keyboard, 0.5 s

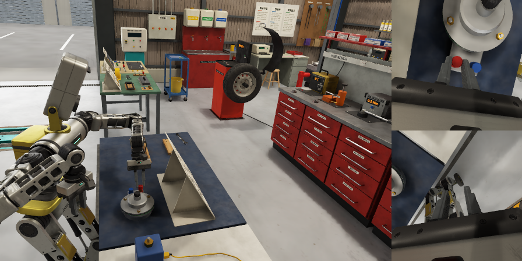R -358 655 758, 0 100 0, -39 0 -92, 29. L -220 814 1134, 14 88 -46, -95 0 -30, 20. Base. Camera 886, 3 41 91, 100 -6 0

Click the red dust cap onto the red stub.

L> f2 w2 x20
